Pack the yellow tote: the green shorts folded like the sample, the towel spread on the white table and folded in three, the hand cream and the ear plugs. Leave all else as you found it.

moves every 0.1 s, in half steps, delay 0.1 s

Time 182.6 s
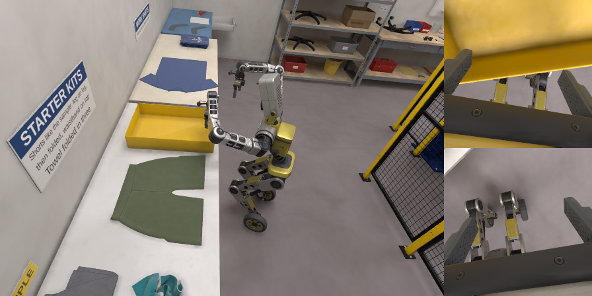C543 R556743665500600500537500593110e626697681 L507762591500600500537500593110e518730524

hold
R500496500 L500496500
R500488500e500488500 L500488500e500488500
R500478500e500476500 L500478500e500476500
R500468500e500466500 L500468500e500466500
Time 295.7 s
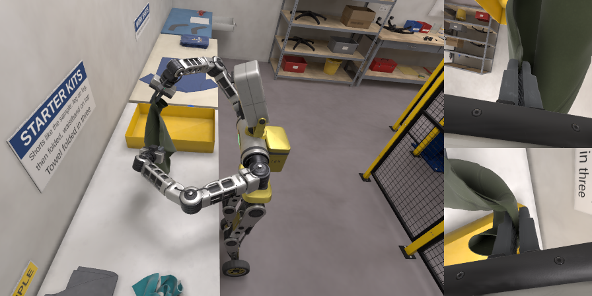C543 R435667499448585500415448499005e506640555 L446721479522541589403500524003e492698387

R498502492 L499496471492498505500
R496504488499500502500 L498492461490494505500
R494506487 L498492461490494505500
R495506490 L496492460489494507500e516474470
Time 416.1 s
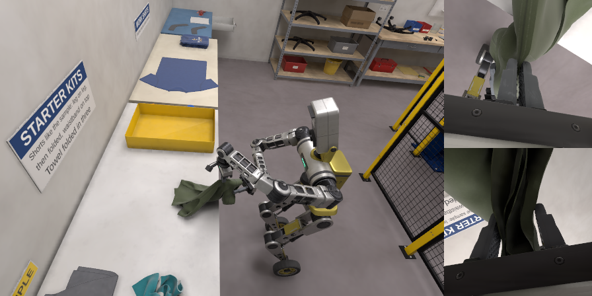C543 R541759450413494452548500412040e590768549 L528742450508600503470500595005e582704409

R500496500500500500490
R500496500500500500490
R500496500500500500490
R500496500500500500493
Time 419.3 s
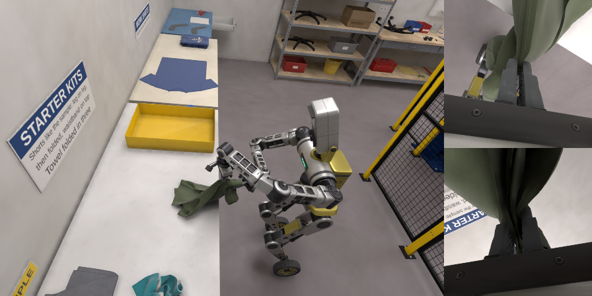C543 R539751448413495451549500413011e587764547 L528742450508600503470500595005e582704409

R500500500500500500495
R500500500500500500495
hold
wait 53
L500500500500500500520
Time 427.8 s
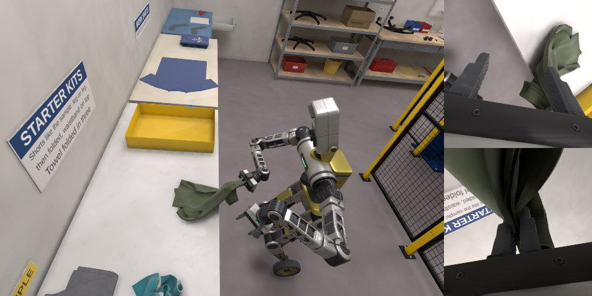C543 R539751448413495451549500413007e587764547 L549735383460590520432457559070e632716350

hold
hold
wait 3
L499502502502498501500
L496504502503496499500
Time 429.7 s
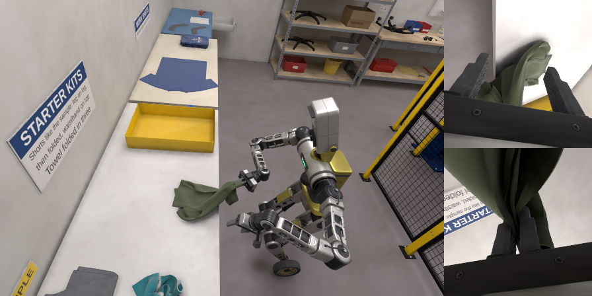C543 R539751448413495451549500413007e587764547 L540751390450582529414449497070e634722349

L489546522538456491500
L491546523543454491500
L495546523546452490500
L497546524547452489500
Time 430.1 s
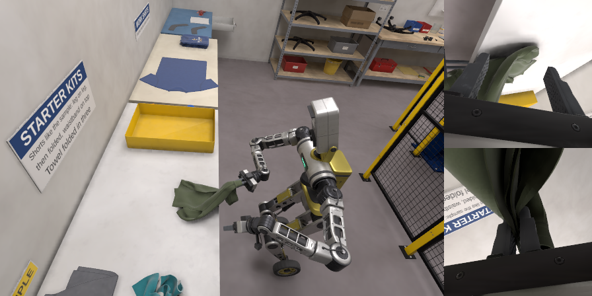C543 R539751448413495451549500413007e587764547 L538761395444576535419461455070e636724349

Re500500500 L500546526549454488500e511522497
L505544526553454486500
L509542527557454483500
L511538528560454483500
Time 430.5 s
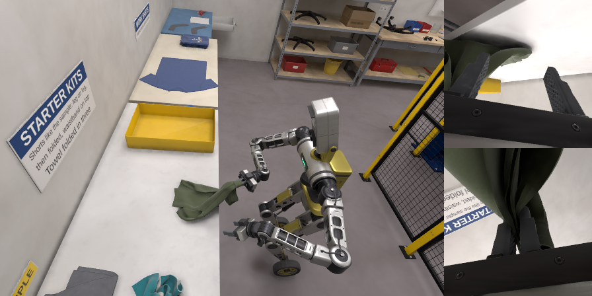C543 R539751448413495451549500413007e587764547 L538771400438567541439492421070e638728348

L516538528562454479500
L519536526563456478500
L522530525566458477500
L527526526567460475500
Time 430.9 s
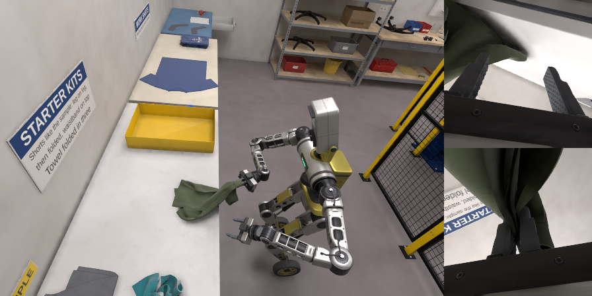C543 R539751448413495451549500413007e587764547 L541779406432555548470539413070e641730348

L529524525568462474500
L532520524569464472500
L534516521571466473500
L535512519571468473500
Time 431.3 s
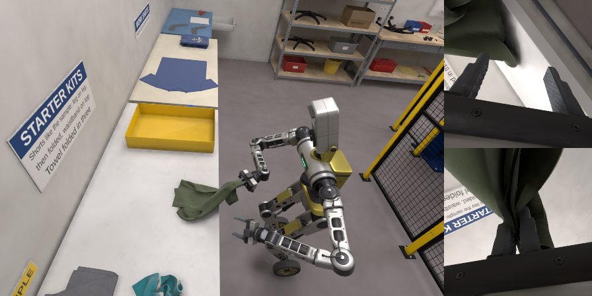C543 R539751448413495451549500413007e587764547 L548783411427542554503580441070e645731347

L536508517570470470500
L539504517570474470500
L538500514569476472500
L538498511568478474500
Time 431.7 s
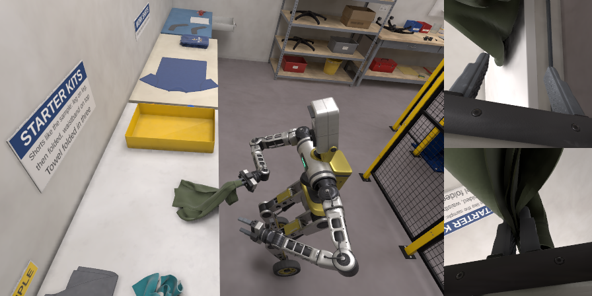C543 R539751448413495451549500413007e587764547 L556785415422529556529595492070e648731347

L539496510568482474500
L536494506565484474500
L535490505562484475500
L533490504560486475500
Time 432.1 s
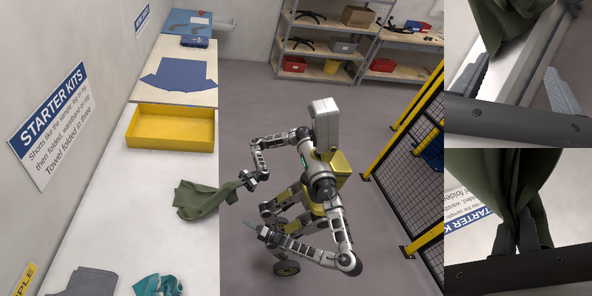C543 R539751448413495451549500413007e587764547 L564784417419516556544580541070e650730347

L531490503557488476500
L531488500553490479500
L529488499551492482500
L526488500547492484500
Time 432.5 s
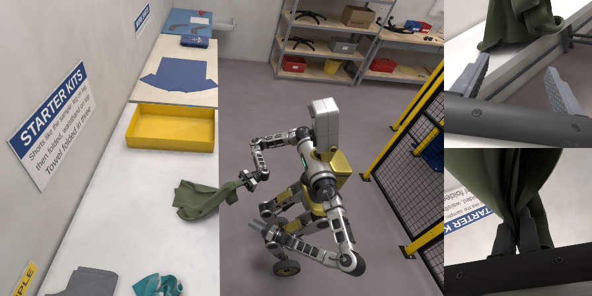C543 R539751448413495451549500413007e587764547 L571781417416506553549548572070e652730347

L523488497542494486500
L521490496536496487500
L518490497532496489500
L514492497529496492500
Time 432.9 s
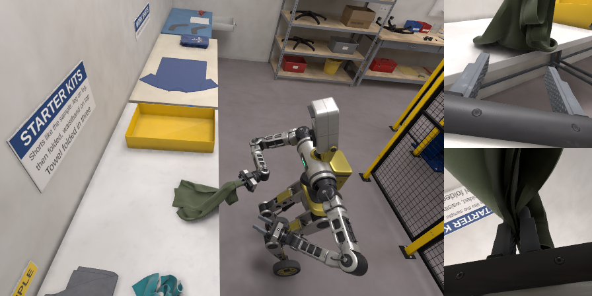C543 R539751448413495451549500413007e587764547 L575779417414499550549519585070e653729347

L511492497523496493500
L510494499518498494500
L508496498512498496500
L505498499508500498500
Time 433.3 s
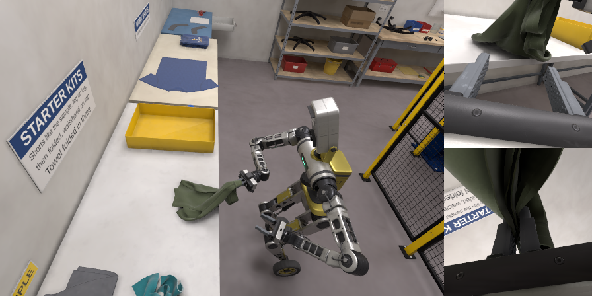C543 R539751448413495451549500413007e587764547 L578777416412496548548503588070e654729347

hold
hold
L493518512495502492506
L487536525491504485514
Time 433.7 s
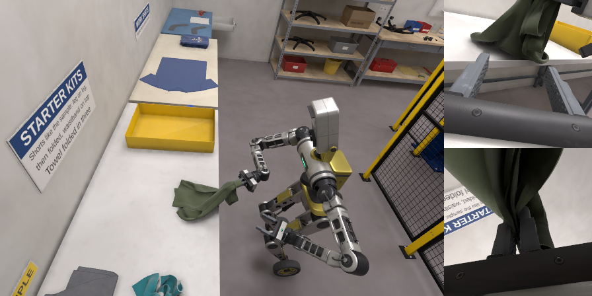C543 R539751448413495451549500413007e587764547 L578778416412496548548500588070e653729347

L485548533488504481500
L484552534486504480506
L485550533488504481500
L488542528490504482500
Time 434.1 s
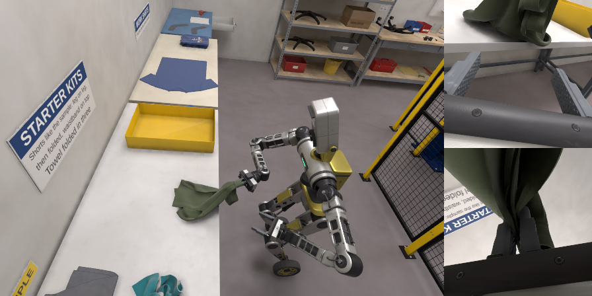C543 R539751448413495451549500413007e587764547 L574788423414512550551501586090e648735348

L492524516493502489500
hold
hold
L501500498
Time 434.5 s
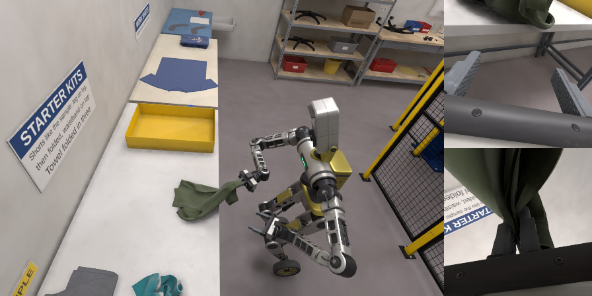C543 R539751448413495451549500413007e587764547 L573792426416519551552500586090e646737348

R499498502
R492496505507502504500 L499498497493500503500
R484490507513504506500 L497496493486500508503
R479490511517506506500 L496494491480500509500
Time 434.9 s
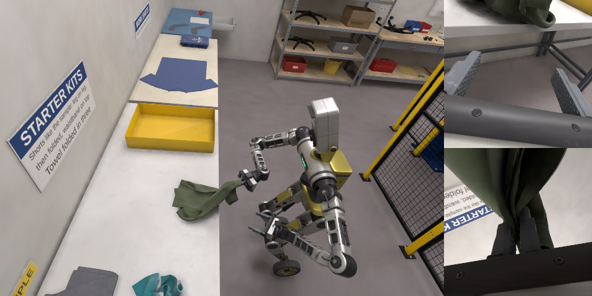C543 R537750449412495452547505412007e586762547 L573792425416520550552506585093e647737348

R477488511520506505500 L496494491478500510496
R476488513522506506500 L496494491478500510500
R473486514524506507500 L495494490477500511500
R470488514524506507500 L496492488474500512500
